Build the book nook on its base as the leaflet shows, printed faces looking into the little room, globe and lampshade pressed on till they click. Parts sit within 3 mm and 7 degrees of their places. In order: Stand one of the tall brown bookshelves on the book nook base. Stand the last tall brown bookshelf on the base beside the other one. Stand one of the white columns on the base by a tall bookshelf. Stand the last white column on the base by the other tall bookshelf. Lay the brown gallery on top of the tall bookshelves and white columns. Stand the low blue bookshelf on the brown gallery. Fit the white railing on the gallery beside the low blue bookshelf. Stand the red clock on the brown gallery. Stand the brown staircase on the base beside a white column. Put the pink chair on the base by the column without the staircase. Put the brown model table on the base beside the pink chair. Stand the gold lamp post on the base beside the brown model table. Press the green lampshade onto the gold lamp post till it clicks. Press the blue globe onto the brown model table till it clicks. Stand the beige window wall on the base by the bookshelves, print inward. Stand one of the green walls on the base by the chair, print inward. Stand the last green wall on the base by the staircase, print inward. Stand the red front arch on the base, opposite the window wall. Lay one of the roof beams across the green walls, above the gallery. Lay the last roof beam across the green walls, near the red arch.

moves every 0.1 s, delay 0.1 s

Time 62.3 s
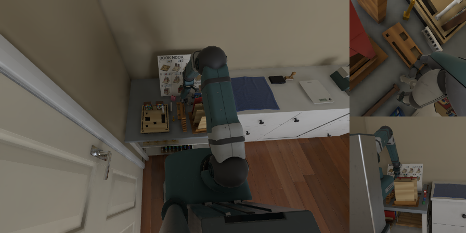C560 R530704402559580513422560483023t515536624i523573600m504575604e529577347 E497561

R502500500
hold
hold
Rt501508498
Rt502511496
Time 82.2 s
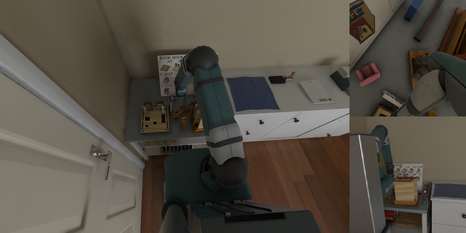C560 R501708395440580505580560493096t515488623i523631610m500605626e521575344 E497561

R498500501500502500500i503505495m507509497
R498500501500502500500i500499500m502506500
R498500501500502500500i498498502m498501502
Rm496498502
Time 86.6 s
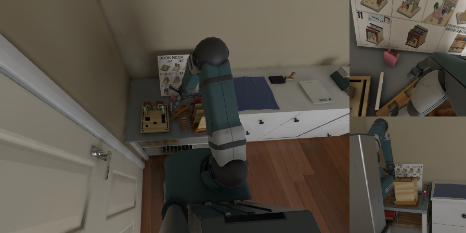C560 R505702391463590476537538585049t516503625i515591626m506544575e525566340 E497561

R502503495510473491500
R501504495511474490500
R501504495511474490500
R502504494511475489500
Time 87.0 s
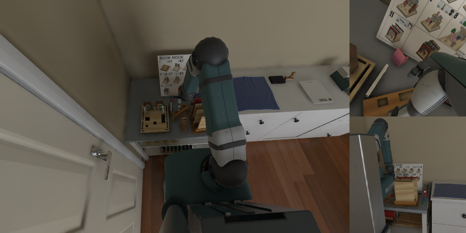C560 R507704390485597481503520598050t516503625i515591626m506544575e525566340 E497561

R502504494511475488500
R502504493512475488500
R501505493512476487500
R501507494512477487500
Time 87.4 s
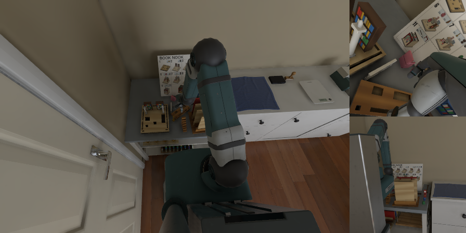C560 R509706387507600497468505594050t516503625i515591626m506544575e524567340 E497561

R502509494511478487500
R502511494509483489500
R502513496507488492500
R501509498504493495500
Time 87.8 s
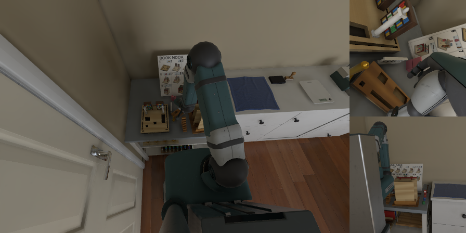C560 R510709386524595518440500580050t516503625i515591626m506544575e521571342 E497561

hold
hold
hold
R501510499
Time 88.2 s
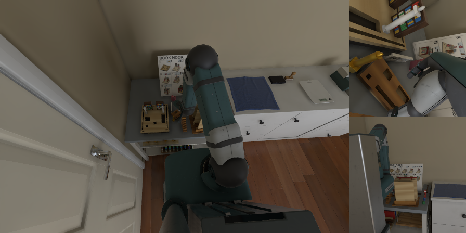C560 R510711385527594523435500576050t516503625i515591626m506544575e521573343 E497561

R502519499
R502518500500501500500
R501512499
R500506499
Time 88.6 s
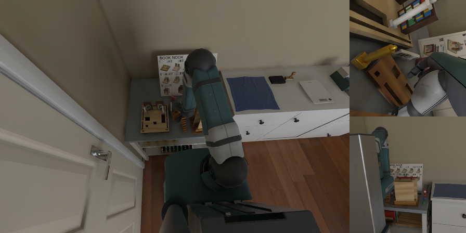C560 R511717385527594523436500576050t516503625i515591626m506544575e520579346 E497561

R500502500500500500500
hold
Rt500504500i501496500m500500499
Rt500512500i501489500m500500497
R500501500t501520500i502481500
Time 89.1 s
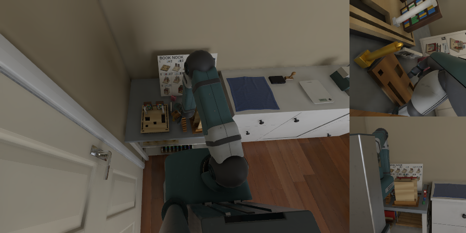C560 R511719385527594522436500577050t515502625i515591626m506544575e520580347 E497561

R499500500t501515500i501485500m500500497
Rt501505500i500494500m500500497
R500501499t501502499i500498499m500500497
Rt501498499i500502499m500500497
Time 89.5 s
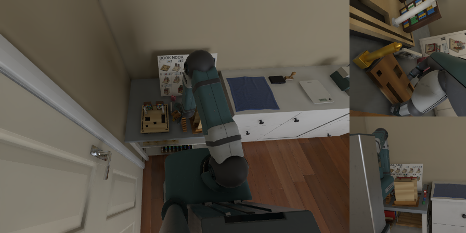C560 R511718385527594523436500577035t515513625i515582626m506544571e520580346 E497561

Rm500500499
Rt501500500i500499500m500500502
Rt501507500i501493500m500500502
Rt501515499i501485499m500500499
Rt502520498i502481498m500500497
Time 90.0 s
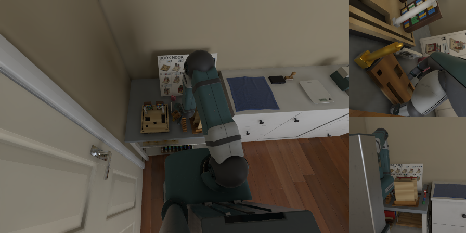C560 R511719385527594522436500577035t515512624i515582625m506544570e520580346 E497561

hold
Rt502520497i502481497m500500497
Rm500500497
Rt501519497m500500497
hold
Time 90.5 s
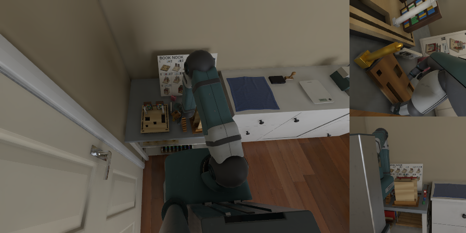C560 R511719385527594522436500577034t515514624i516581625m506544566e520580346 E497561

R500500500m500501498
R502496501
R503491501500501500500
R503485501
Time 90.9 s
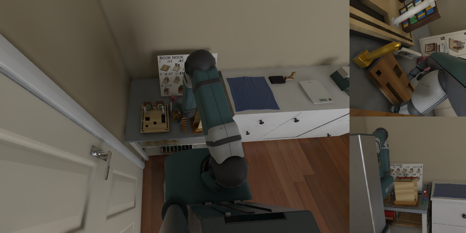C560 R512717385527594522436500577034t515514624i516581625m506545563e521579346 E497561

R503483501500501500500
R502489501
hold
hold
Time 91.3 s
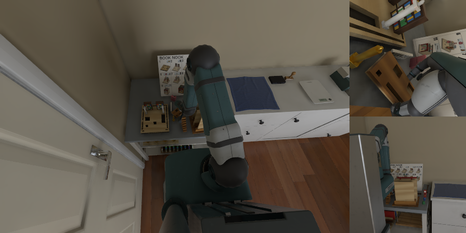C560 R512712386527594522437500577034t515514624i516581625m506545563e522574344 E497561

hold
R500488499
R499476499500501501500
R496464496499502502500
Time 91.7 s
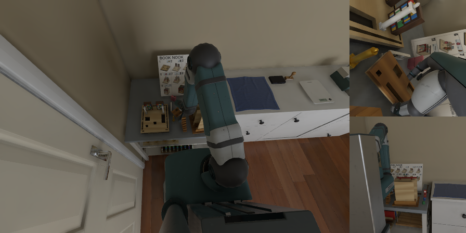C560 R512709385527594522437500578034t515514624i516581625m506545563e522572343 E497561

R492456494499503504500
R484457488497506508500
R476464482496508512500
R471477479495509514500
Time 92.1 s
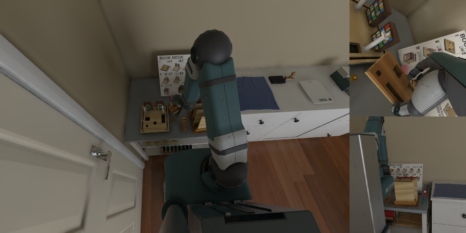C560 R507691381519597518443496582034t515514624i516581625m506545563e523557332 E497561

R469491477494510514500
R469498477494510515500t502519497
R468500476493510515500
R467501476493510515500
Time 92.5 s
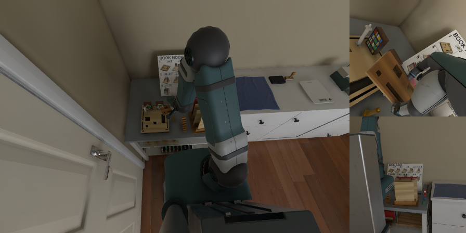C560 R493687371499600508457492590034t515514624i516581625m506545563e518551325 E497561

R467502476493509514500
R467505476492509514500
R468508476491509514500
R473515479493507511500
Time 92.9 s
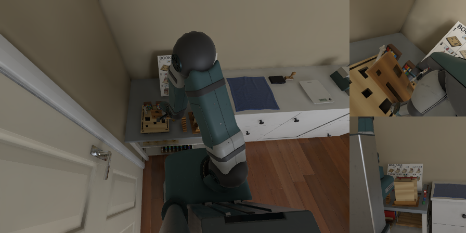C560 R478689360478598498472496596034t515514624i516581625m506545563e510552322 E497561

R480520485495505508500
R488521492497503505500
R495518497
R498510498
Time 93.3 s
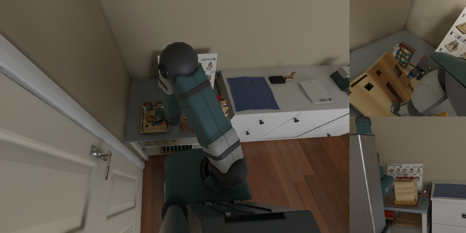C560 R471697355468595493478500598034t515514624i516581625m506545563e502559325 E497561

R499503499
hold
hold
R502502500500501500500
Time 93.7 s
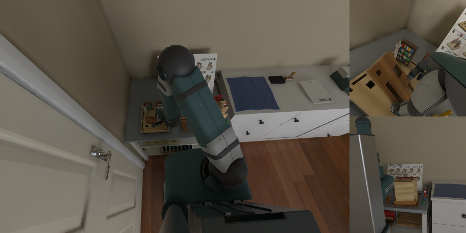C560 R471699355468594493478500598034t515514624i516581625m506545563e501562326 E497561

R503504499
R502504499
R500503500
R498504500500500501500
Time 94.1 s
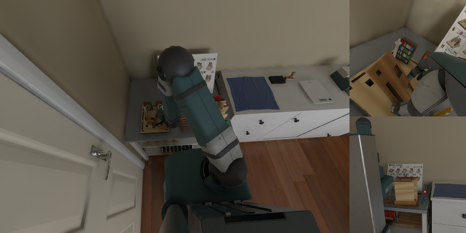C560 R471700354468594493479500598034t515514624i516581625m506545563e500563327 E497561

R496505499
R495506499499500501500
R495506499
R495507499500500501500
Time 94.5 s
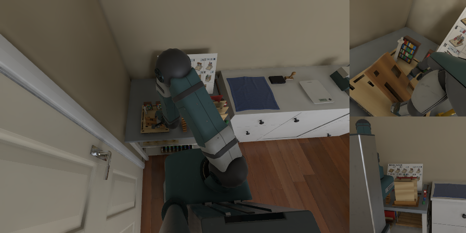C560 R469703354467594493479500598034t515514624i516581625m506545563e499566328 E497561

R494508499500500502500
R495509498
R496509498500500501500
R496508499500500501500
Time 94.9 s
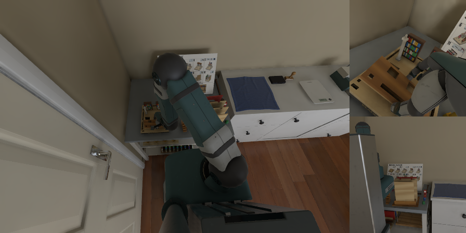C560 R467706353465593492479500598032t516515624i516579625m506545563e496570329 E497561

R496508499500500501500
R497508499
R498507500500500501500
R499506500
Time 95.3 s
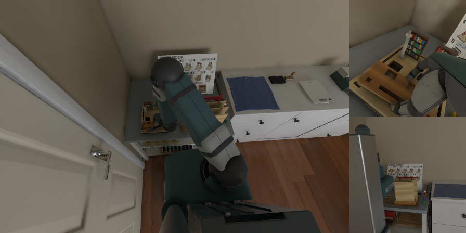C560 R466710353464593492479500598032t516515624i516579625m506545563e494574330 E497561

R499505500
R499505500
R499504499
hold
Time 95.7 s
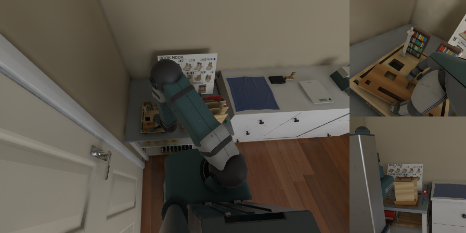C560 R465712353463593492479500598033t516514624i516580625m506545563e493576331 E497561

hold
R500492500
R500480501
R500468502
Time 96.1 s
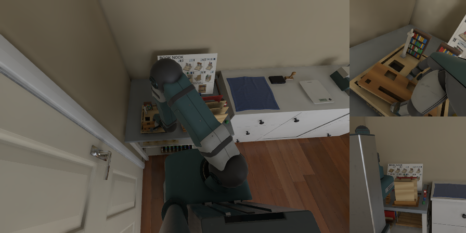C560 R465710353463593492479500598034t515514624i516581625m506545563e493575330 E497561

R500459505500501500500
R500455511499502500500
R500455517499503500500
R499463527499504500500
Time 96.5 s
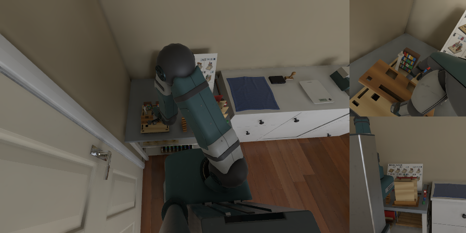C560 R465692357463593493481500598034t516514624i516581625m506545563e500559323 E497561

R499472537499505499500
R499486543498506499500
R499497545498506500500
R499504539499505500500
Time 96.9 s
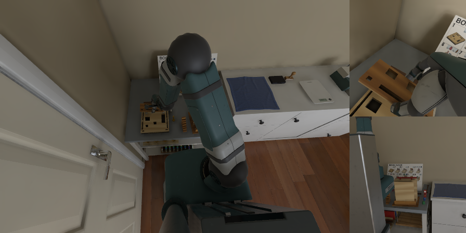C560 R464682373463593493489503599034t516514624i516581625m506545563e508552320 E497561

R500507530499503500500
R501511518500502500500
R502513508
R502509503
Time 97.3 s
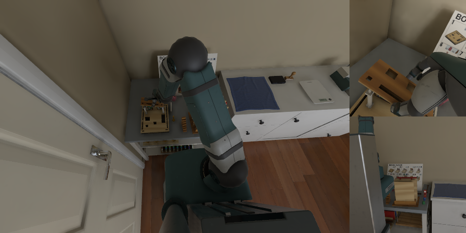C560 R464686384463593494494504600034t516514624i516581625m506545563e507557326 E497561

hold
hold
hold
R500498500
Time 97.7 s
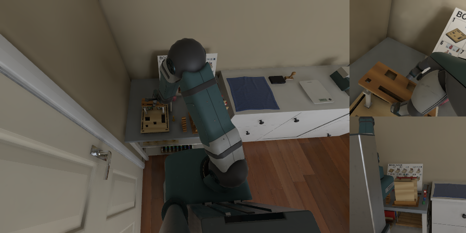C560 R464688384463593494494504600034t516514624i516581625m506545563e507559327 E497561

R500496500
R501497500500499499500
hold
hold
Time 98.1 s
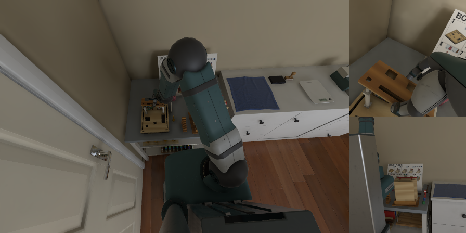C560 R464687384464593494493504600034t516514624i516581625m506545563e507558327 E497561

hold
R500498500
R500496500
R500495500
R500496499
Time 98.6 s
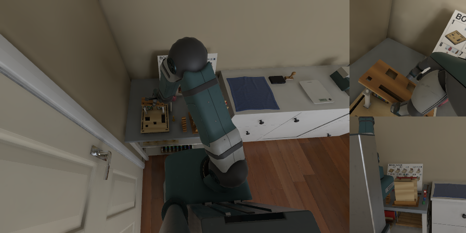C560 R464686384464593494493504600034t516514624i516581625m506545563e508558326 E497561

hold
hold
hold
hold
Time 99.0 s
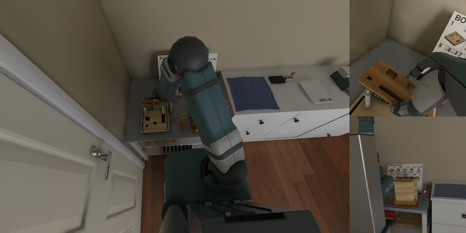C560 R464685384464593494493504600034t516514624i516581625m506545563e508557326 E497561

R501501501
R502502501501499499500
R502502500
R501502500
R500503500
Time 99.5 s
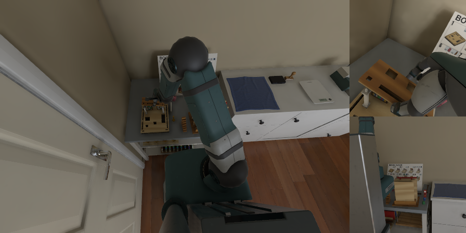C560 R465686384465593494492503600034t516514624i516581625m506545563e508557326 E497561

R500503500
R500503500
R500503500
R500503500
